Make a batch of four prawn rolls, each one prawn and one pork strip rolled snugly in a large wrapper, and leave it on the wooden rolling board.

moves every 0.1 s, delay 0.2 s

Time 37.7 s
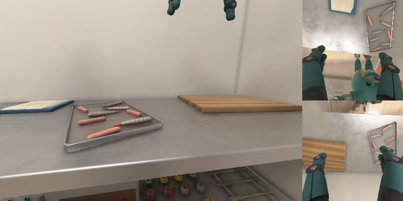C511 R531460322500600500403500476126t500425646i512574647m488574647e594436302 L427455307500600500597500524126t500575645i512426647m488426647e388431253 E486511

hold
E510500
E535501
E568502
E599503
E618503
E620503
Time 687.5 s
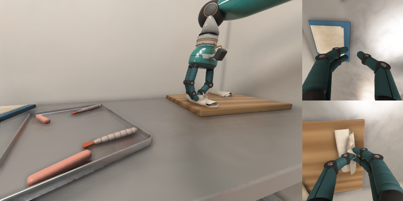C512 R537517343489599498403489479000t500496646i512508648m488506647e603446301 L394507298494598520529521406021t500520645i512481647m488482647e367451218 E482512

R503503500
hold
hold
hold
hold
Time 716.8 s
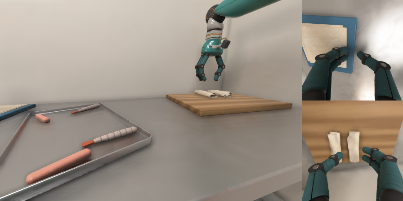C512 R562503377500600500402500479047t500467645i512531646m488531647e592445308 L391521305495599514531515406021t500520645i512481647m488481647e367457227 E482512

L501501495m500500499
L501501496
L501501495i500501499
L501501495
L501501495
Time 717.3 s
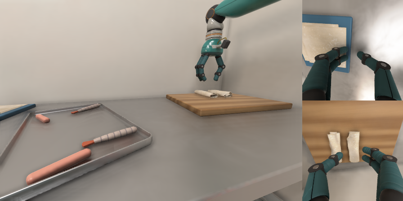C512 R562503377500600500402500479047t500467645i512531646m488531647e592445308 L392522302495599514530515406021t500520645i512480647m488481646e367456225 E482512

L502500495m500500501
L502500496
L501501498
L501501499i500500501
Lm500502500
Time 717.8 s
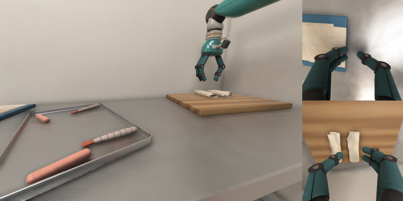C512 R562503377500600500402500479047t500467645i512531646m488531647e592445308 L392522300495599514531515406022t500520645i512482646m488480647e367456223 E482512

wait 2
L500500500m500503499
L500498501501500500500
L499497502504500501500m500503499
L499496503506500502500m500501500
L499497504507500502500m500499500
L498499506507500502500
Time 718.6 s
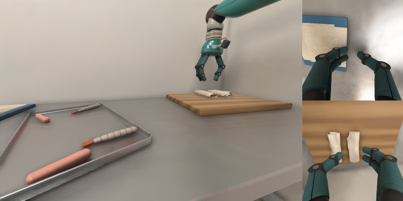C512 R562503377500600500402500479047t500467645i512531646m488531647e592445308 L392521300494598518530519407020t500520645i512481647m488483646e366455221 E482512

L498501506507500502500e500497495
L498503506507500502500
L499504504506500502500
L499506503504500501500
L499506502502500501500
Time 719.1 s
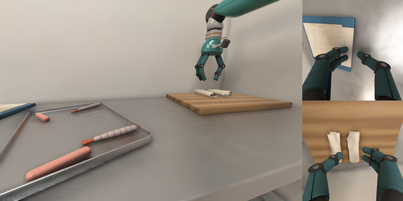C512 R562502377500600500402500479047t500467645i512531646m488531647e592445308 L391520304490595530529532410021t500520645i512481647m488482646e366454219 E482512

L499505501
L499503500501500500500
hold
hold
L500502499t500502501
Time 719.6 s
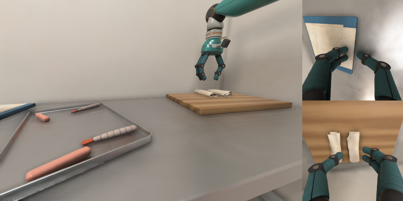C512 R562502377500600500402500479047t500467645i512531646m488531647e592445309 L391522305489593534529535411020t500518645i512481647m488482646e366455218 E482512

L500502498i500500499
L501502497
L501502496t500503501i500501499
L501502496t500504502
L501501496t500505502
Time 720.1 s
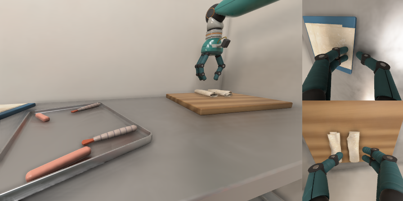C512 R562502377500600500402500479047t500467645i512531646m488531647e592445308 L391522304489593534529536411019t500517645i512482646m488481646e365455217 E482512

L501501496
L501501497t500506502i500500501
hold
hold
Lt500506502
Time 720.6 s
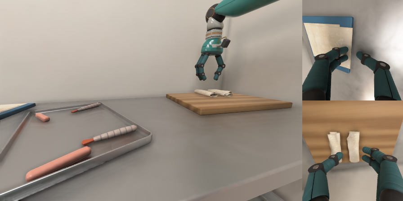C512 R562502377500600500402500479047t500467645i512531646m488531647e592445309 L392522302489593534529536411020t500518646i512481647m488481646e365454216 E482512

Lt500507502
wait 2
L500501499499500500500t500507501
L500499499497500499500
L499497501495500498500
L499495503493500498500
L498495505492500498500t500498500
L498497506491500497500t500495499
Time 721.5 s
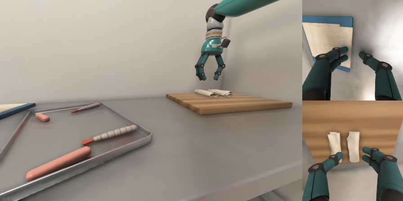C512 R562502377500600500402500479047t500467645i512531646m488531647e592445309 L391521302491595529530530409026t500525646i512481647m488481646e366454218 E482512

L498500505493500497500
L499502504496500499500
L500503502498500500500
L501503501t500499500
hold
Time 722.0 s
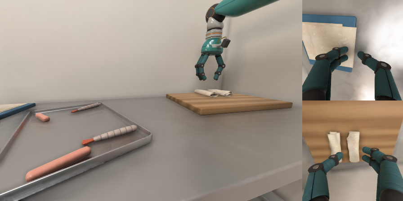C512 R562502377500600500402500479047t500467645i512531646m488531647e592445308 L391520305495598517530518406022t500520646i512481647m488481646e367455225 E482512

hold
L500501498
L500501496
L501501496
L502501496i500501499
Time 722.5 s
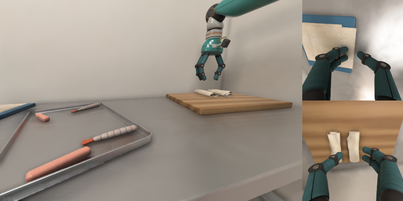C512 R562502377500600500402500479047t500467645i512531646m488531647e592445308 L391521304494598517530518406021t500520646i512481647m488481646e367455225 E482512

L502502497
L502501497
hold
hold
L500501500
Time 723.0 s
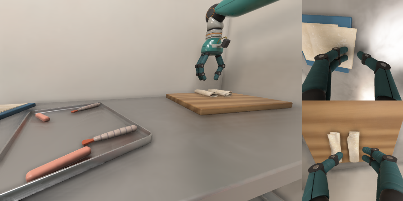C512 R562502377500600500402500479047t500467645i512531646m488531647e592445309 L392521302494598517530518406021t500520646i512481646m488481646e367455224 E482512

hold
Lm500501501
hold
Lt500498500i500503500m500503500
L499501501502500500500t500495499m500503499
L499501502504501501500t500498500m500502500
L499501500507502502500t500496498i500502499m500504499
L499501499509502503500t500501500i500500501m500500501
L499502499508502503500
L500502500507502502500i500499501
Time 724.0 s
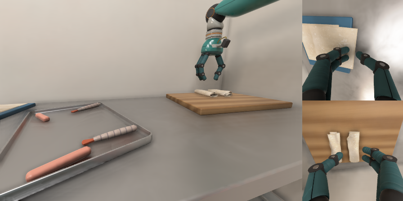C512 R562502377500600500402500479047t500467645i512531646m488531647e592445308 L391521303492596525528526408014t500516645i512484646m488484646e366455219 E482512

L500502500m500499500
L500502500502500500500
L500502500501500500500i500499500
hold
hold
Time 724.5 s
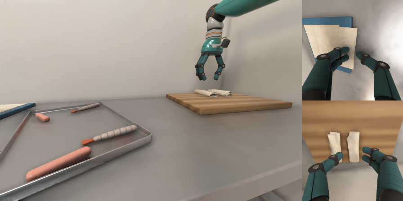C512 R562502377500600500402500479047t500467645i512531646m488531647e592445309 L391522303491593534525536410016t500517645i512484646m488484646e365455216 E482512

Lt500496500i500504500m500504500
L500501501
Lt500496500i500504500m500505500
Lt500496500i500505500m500505500
Lt500496500i500505500m500505500
Lt500496501i500505500m500506500
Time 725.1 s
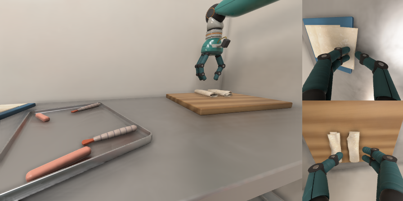C512 R562502377500600500402500479047t500467645i512531646m488531647e592445309 L391522303490593535525536410011t500514645i512486647m488486647e365455216 E482512

Lt500496500i500506499m500507499
L501502498t500495500i500507499m500507499
L501502498t500495500i500507499m500503499
L500502499t500495500i500506499
L500502499t500495500i500502499
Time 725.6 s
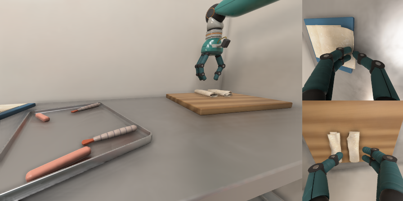C512 R562502377500600500402500479047t500467645i512531646m488531647e592445309 L391521303490593535525536410000t500507645i512491647m488490648e365455216 E482512

Lt500498499i500504499m500504499
Lt500495497i500507497m500507498
Lt500494497i500509497m500508498
hold
hold
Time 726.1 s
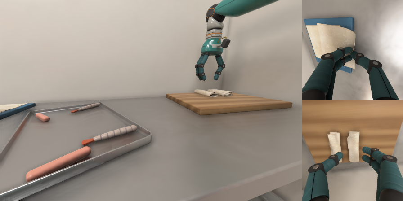C512 R562502377500600500402500479047t500467645i512531646m488531647e592445309 L391521303491593535525536410000t500503645i512492647m488493647e365455216 E482512

hold
L500500499
L500496499
L500490500
L500486501m500505498
L500485501i500507497
L500485502
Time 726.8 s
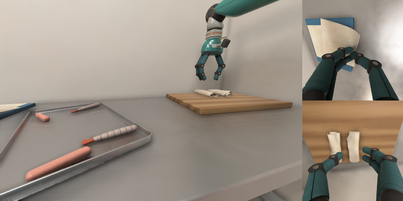C512 R562502377500600500402500479047t500467645i512531646m488531647e592445308 L392518303491594534525535410000t500503645i512493647m488497646e365454216 E482512

L499485502e501493500
L498485503
L498485504
L499487503
L499486504
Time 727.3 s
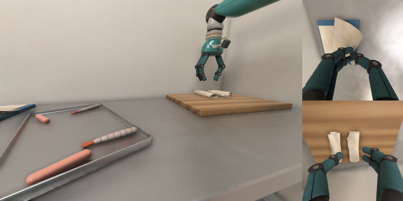C512 R562503377500600500402500479047t500467645i512531646m488531647e592445308 L391510304491594534525535410000t500502645i512493647m488497646e366452216 E482512

L499486504
L499486505
L498487505
L499487505
L499486505
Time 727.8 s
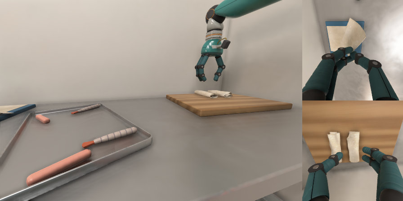C512 R562503377500600500402500479047t500467645i512531646m488531647e592445308 L390503306491594534525535410000t500502645i512493647m488497646e367451218 E482512

L499485505
L498485504
L499485504
L499486504
L499486504
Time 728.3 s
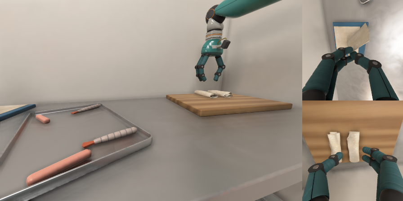C512 R562503377500600500402500479047t500467645i512531646m488531647e592445308 L390495309491594534525535410000t500502645i512493647m488497646e367449220 E482512

L499486504
L499489503
L499493502
L500496501
hold
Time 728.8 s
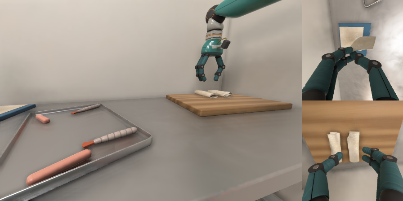C512 R562503377500600500402500479047t500467645i512531646m488531647e592445308 L389488311491594534525535410000t500502645i512493647m488497646e368448222 E482512

hold
hold
hold
hold
hold
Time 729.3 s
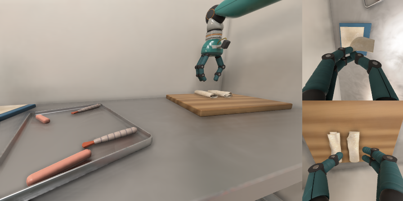C512 R562503377500600500402500479047t500467645i512531646m488531647e592445308 L389487311491594534525535410000t500502645i512493647m488497646e368448223 E482512

hold
hold
hold
hold
hold
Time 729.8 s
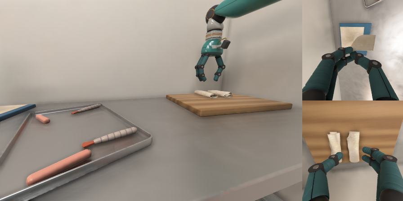C512 R562503377500600500402500479047t500467645i512531646m488531647e592445308 L389487311491594534525535410000t500502645i512493647m488497646e368448223 E482512

hold
hold
hold
hold
hold
